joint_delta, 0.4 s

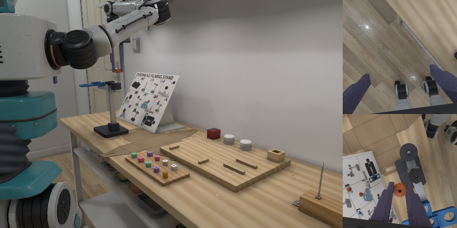R joints -46 128 65 99 116 -98 -144, 432 -292 301, -1 -2 -100, -11 99 -2, 25. L joints 88 17 -64 79 83 -115 59, 508 92 247, 0 0 -100, 0 -100 0, 128. Torso joints 316. Base. Camera -729 -469 359, 97 -5 -23, -6 -100 -1

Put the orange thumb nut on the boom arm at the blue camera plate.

R425656536384514546298475 L500499500500500500500500 B500500500
